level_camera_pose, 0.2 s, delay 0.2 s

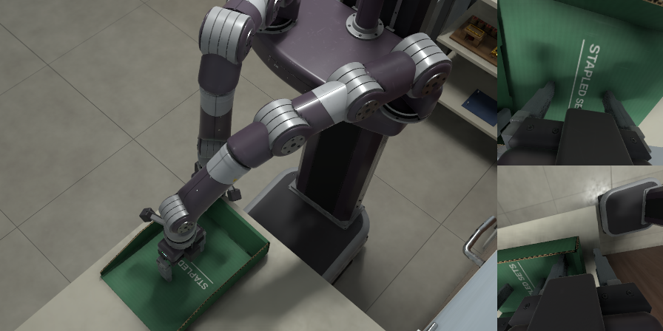R -23 1301 751, -2 100 -2, 71 3 71, 50. L -84 1317 591, 0 100 0, -67 0 -74, 94. Base. Camera 2192, 4 84 55, 100 -5 0
R494825438498600498571503571050 L479829398500600500433500426094 B500500500

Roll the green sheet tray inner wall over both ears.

R495826439498600498571502571028 L479831398500600500433500426094
